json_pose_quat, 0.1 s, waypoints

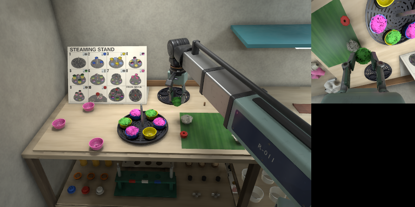R 532 -523 939, 0 0 -100, 100 1 0, 41. Base. Camera 272 268 1456, 35 -76 -55, -91 -40 -3
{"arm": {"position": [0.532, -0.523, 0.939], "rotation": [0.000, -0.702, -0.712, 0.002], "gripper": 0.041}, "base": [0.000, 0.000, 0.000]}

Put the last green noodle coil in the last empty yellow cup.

{"arm": {"position": [0.560, -0.455, 0.929], "rotation": [0.001, -0.750, -0.661, -0.001], "gripper": 0.037}}
